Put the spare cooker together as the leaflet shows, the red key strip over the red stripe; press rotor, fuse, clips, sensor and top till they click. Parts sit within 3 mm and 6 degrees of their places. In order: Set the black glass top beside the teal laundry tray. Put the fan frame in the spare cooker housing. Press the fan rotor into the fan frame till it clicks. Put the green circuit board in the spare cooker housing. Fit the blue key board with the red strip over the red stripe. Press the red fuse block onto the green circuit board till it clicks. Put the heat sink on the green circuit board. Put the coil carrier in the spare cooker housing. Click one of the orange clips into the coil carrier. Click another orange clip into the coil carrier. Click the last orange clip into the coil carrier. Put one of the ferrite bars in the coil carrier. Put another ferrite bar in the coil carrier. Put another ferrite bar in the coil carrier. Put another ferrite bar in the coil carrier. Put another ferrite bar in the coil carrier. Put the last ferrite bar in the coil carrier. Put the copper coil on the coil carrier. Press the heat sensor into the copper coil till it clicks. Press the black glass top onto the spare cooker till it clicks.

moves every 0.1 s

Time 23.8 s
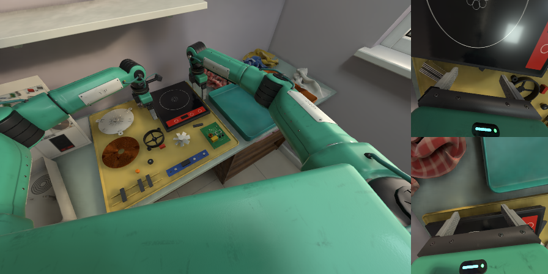C557 R491630409500600500552500414100e559576344 L432630373500600500552500415100e376570298

R498507496 L503507501
R498503496 L504503502
R497501496 L505500502
R496500496 L505499501
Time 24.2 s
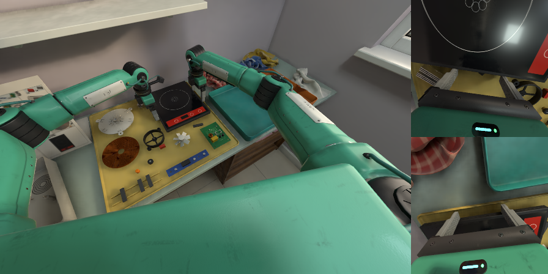C557 R490633408500600500552500415100e558577344 L433633374500600500552500415100e378571299

R495500496 L506499501
R494500495 L507499502
R493499494 L508499503
hold
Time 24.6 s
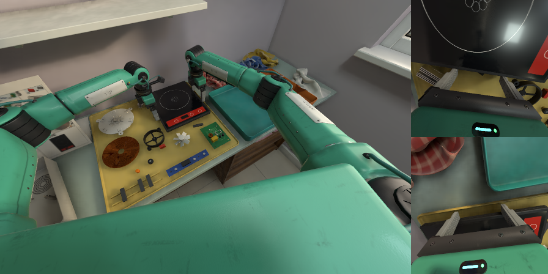C557 R490633409501600501552500415100e558577344 L433633374499600499552500415100e379571299

R492500494
hold
hold
R491495493 L509495503
R490489493 L511489504
